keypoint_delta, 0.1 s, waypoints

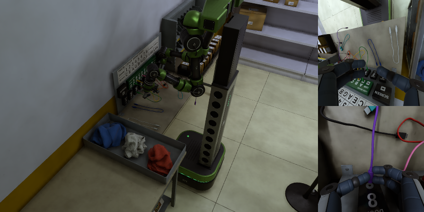R 37 1416 2074, -16 98 -10, -34 -15 -93, 3, tips 0 -10 127, 12 11 131, -12 9 131. L -44 1176 1445, 14 88 45, -63 43 -64, 22, tips 0 20 129, 12 -19 130, -12 -19 130. Base. Camera 1490, 1 67 74, 100 -1 0

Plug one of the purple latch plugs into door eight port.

R493500503495498499498500507t500506497i500494496m500492495 L501500499495502499501498505t500501499i500500500m500500500 B500501500
